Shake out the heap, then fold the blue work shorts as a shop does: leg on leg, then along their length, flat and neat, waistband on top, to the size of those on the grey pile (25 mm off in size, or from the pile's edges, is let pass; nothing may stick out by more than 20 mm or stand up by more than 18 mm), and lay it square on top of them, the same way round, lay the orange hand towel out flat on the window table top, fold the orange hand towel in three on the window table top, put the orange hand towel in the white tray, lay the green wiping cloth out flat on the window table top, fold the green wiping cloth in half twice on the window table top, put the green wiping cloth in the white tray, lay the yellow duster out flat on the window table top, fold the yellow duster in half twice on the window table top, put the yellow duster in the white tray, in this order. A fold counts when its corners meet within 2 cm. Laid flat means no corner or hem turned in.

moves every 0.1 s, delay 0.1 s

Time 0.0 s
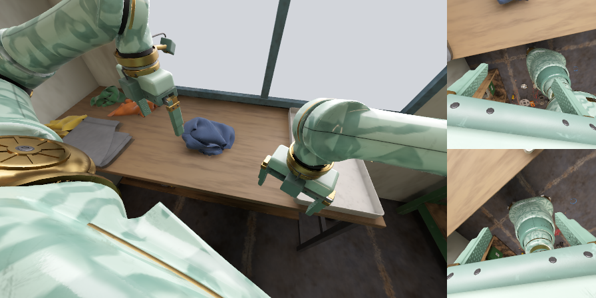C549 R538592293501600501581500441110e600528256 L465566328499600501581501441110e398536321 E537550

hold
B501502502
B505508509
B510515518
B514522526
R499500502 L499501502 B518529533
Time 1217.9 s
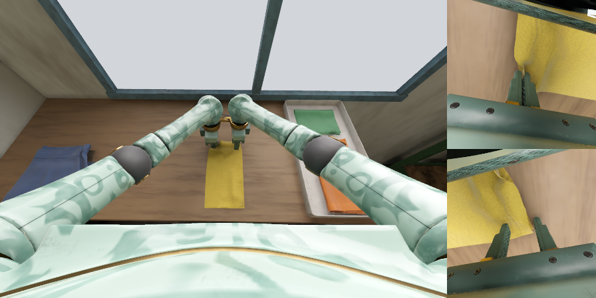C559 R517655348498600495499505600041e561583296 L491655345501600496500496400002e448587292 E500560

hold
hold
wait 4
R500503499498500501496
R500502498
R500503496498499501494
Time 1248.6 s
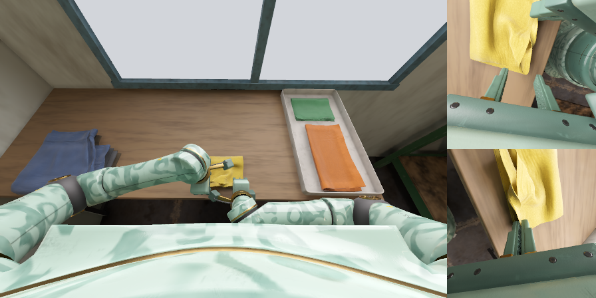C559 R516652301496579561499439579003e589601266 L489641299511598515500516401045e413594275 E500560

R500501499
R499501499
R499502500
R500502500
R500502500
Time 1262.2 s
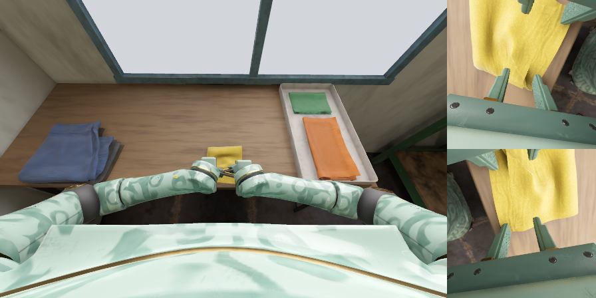C559 R517652310491590542498458591040e591598270 L492652312507590543501543410040e419599271 E500560

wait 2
L500500500
R500500500
R500501500
L501500500
R500500500 L501501501
R500500500
hold
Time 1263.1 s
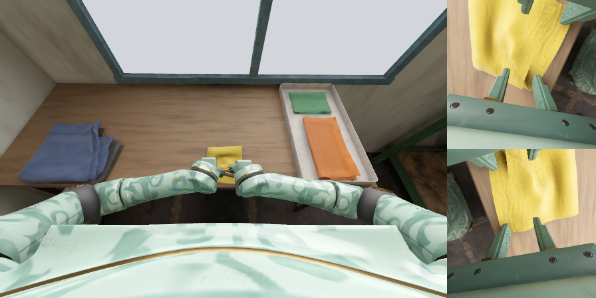C559 R517652310491590542498458591040e591598270 L492652313507590543501543410040e419599271 E500560

R500501500
L500501500
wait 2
R500501501
R500500501 L499500501
R500500502 L499500502
R500500504 L499500503
R500500504 L499500503
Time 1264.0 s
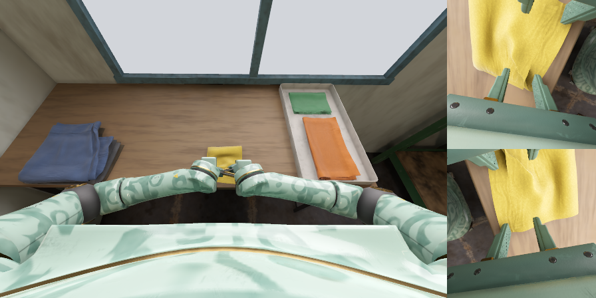C559 R518652311491591542498458591040e591598271 L492652313507590543501543410040e419599271 E500560

R500499504 L499499504
R500499504 L499499504
R500499504 L500499504
R500500503 L500500503
R500500503 L500500503
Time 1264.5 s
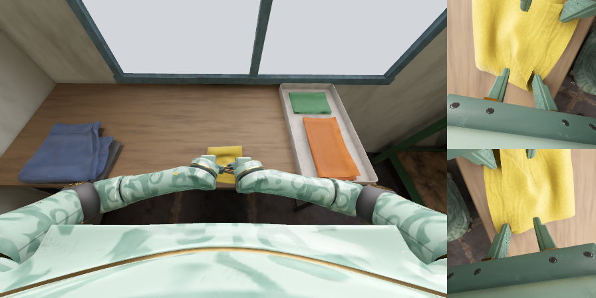C559 R518652313491590542498458591040e591597272 L492652315507590543501543410040e419598272 E500560

R500500504 L499500504
R500500505 L499500504
R500500504 L499500503
R500500502 L500501502
R500500501 L500501502
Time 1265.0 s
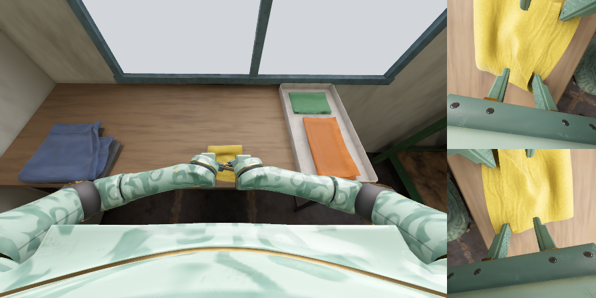C559 R518652315491590542498458591040e590597273 L491652317507590543501543410040e419597273 E500560

hold
hold
hold
R500499500 L500499500
R500497500 L500497500
R500493500 L500494499
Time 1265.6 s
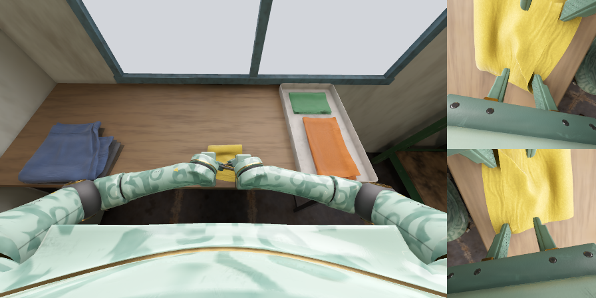C559 R518652315491590542498458591040e590597273 L491652318507590543501543410040e419597273 E500560

R500490500 L500491499
R499488503 L500488501
R498487506 L500486504
R497485509 L500484506
R498484510 L500484508
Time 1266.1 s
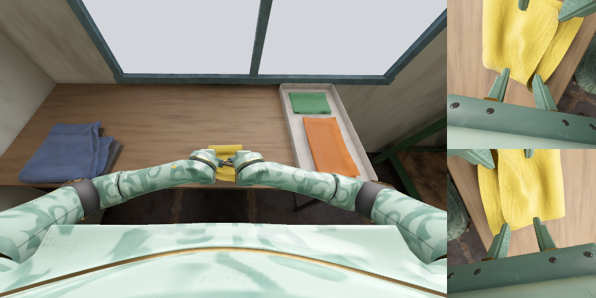C559 R517647317491590542498458591040e590596274 L491647318507590543501543410040e419597274 E500560

R498486509 L500486507
R499490506 L500490504
R499495503
hold
hold
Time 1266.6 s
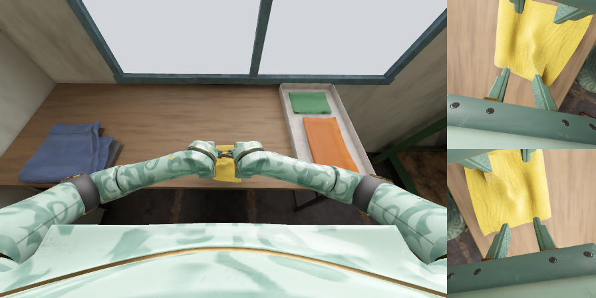C559 R516641321491590542498458591040e589595277 L491641321507590543501543410040e419596276 E500560

hold
hold
R500500508 L500500509
R500500518 L500500519
R500500530 L501500531
R501500538500501500500 L500500539
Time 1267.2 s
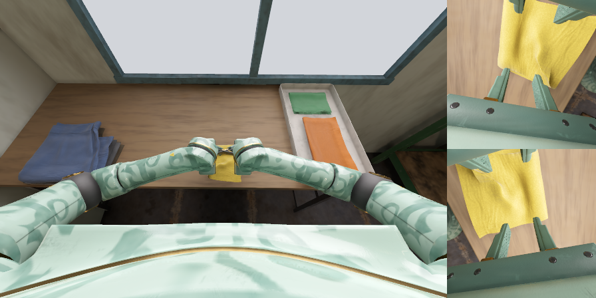C559 R516641325491590542498458591040e588594279 L491641325506590543501543410040e420595278 E500560

R501499542 L499498542
R501499543500500500500 L498498540
R500501540 L498500537
R501503536 L499504534
R501508527 L500508528
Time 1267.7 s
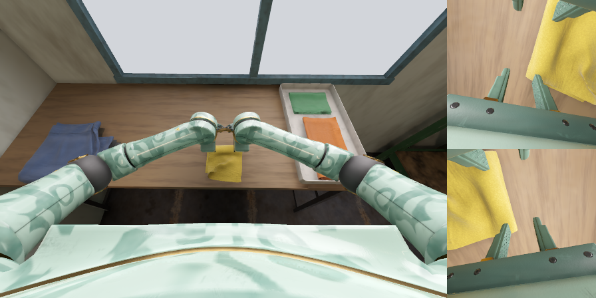C559 R516642346492591541499459591040e582589287 L491642346506590543501543410040e425589287 E500560

R501512518 L500512520
R500513510 L499513511
R500513505 L498512505
R499512499 L499512499
R499510496 L501511495
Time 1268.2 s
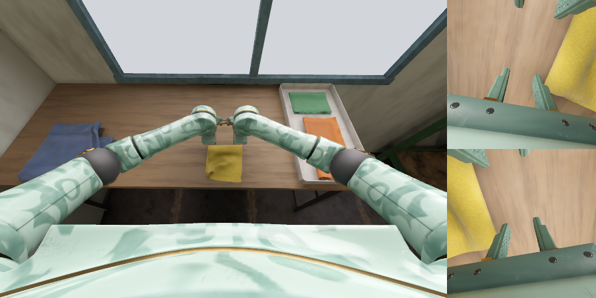C559 R517648355492591541499458591040e578588290 L490648355507590543501543410040e429588290 E500560

R500506493 L501507492
R500503490 L500503490
R500501489 L500501489
R500500489 L500500490
R500499489 L500501490
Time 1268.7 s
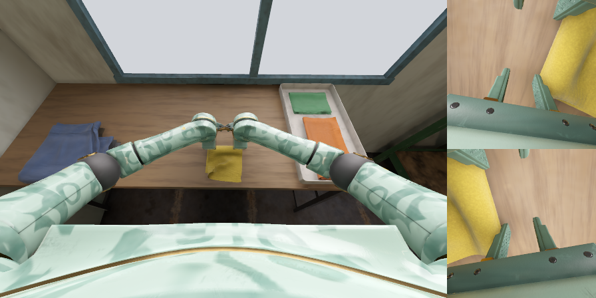C559 R517651352491591542499458591040e578590288 L491651351507590543501543410040e429590287 E500560

R500500488 L501501489
R499500488 L500500488e495501498
R499500489 L500499489
R499500490 L500499490
R500500490 L500500489
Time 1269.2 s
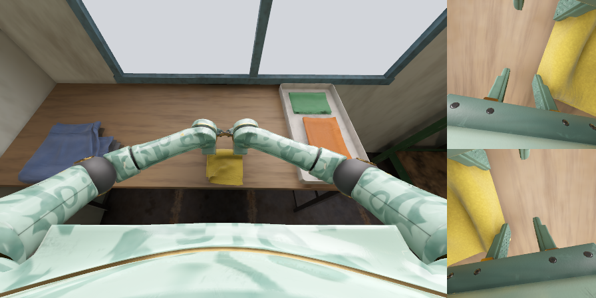C559 R516651346491591542499458591040e581591285 L491651346507590544501544410040e426591285 E500560

R500500490e504500498 L500499488
R500500490 L500500488
R500500489 L500500489
R499501487 L500500489
R500501488 L500499489
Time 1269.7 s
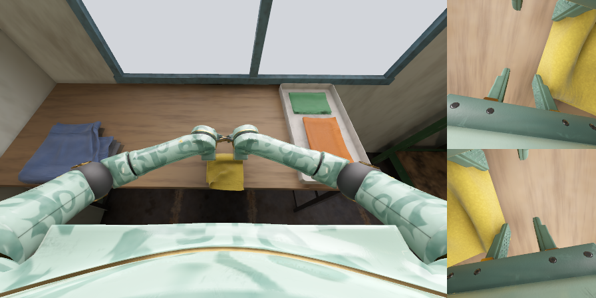C559 R516651340491591542499458591040e583592283 L491651340507590543501543410040e424593283 E500560

R500501489 L500499489
R501500491 L499500491
R501499494 L500500494
R500499497 L500499497
hold
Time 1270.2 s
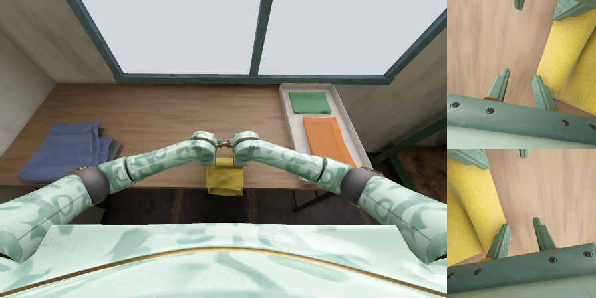C559 R516651335491591542499458591040e584594281 L491651335507590543501543410040e422594280 E500560

R500500499
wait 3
R500500500 L500500500
R500501501 L500501500
R500502501 L500502500
R500502501 L500502501
